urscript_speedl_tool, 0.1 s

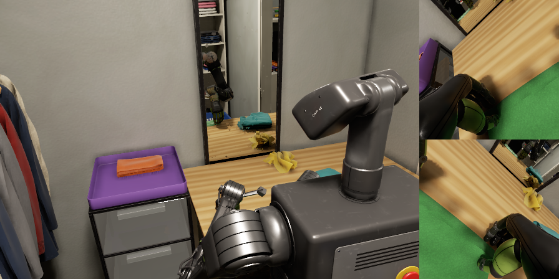R 250 759 1007, 0 100 1, -26 -1 97, 31, tips 15 20 125, 21 66 126, 4 66 125, -13 67 121, -27 69 109. L 39 756 977, 0 100 1, 16 1 -99, 20, tips 14 -27 125, 21 -62 125, 4 -63 125, -13 -63 121, -27 -65 109. Base. Camera 1580, -2 40 92, 100 6 0

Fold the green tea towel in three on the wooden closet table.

speedl(in_tool([0.000, 0.004, -0.049, 0.00, 0.00, 0.00]), a=5) # right
rq_move(179) # right
set_thumb([-0.001, 0.043, -0.002]) # right
set_index([0.000, 0.000, 0.000]) # right
set_middle([0.000, 0.000, 0.000]) # right
set_ring([0.000, 0.000, 0.000]) # right
set_little([0.000, 0.000, 0.000]) # right
speedl(in_tool([-0.007, 0.002, -0.042, 0.00, 0.00, 0.00]), a=5) # left
rq_move(205) # left
set_thumb([0.000, 0.000, 0.000]) # left
set_index([0.000, 0.000, 0.000]) # left
set_middle([0.000, 0.000, 0.000]) # left
set_ring([0.000, 0.000, 0.000]) # left
set_little([0.000, 0.000, 0.000]) # left
set_base([0.000, 0.000, 0.00])
